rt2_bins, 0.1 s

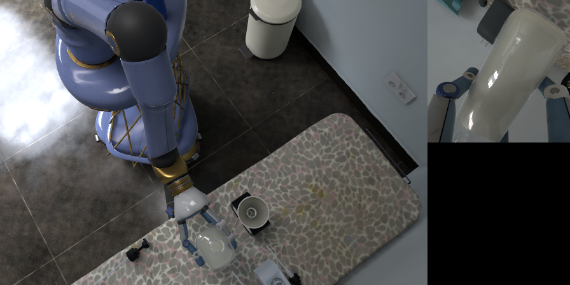R 530 424 912, 74 64 -20, -67 74 -12, 81, tips 0 -43 155, 40 33 153, -40 33 152. Camera 515 429 1729, -28 -6 -96, -19 98 -1

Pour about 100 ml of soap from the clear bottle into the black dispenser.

0 129 128 116 132 133 128 135 128 128 128 128 128 128 128 128 128
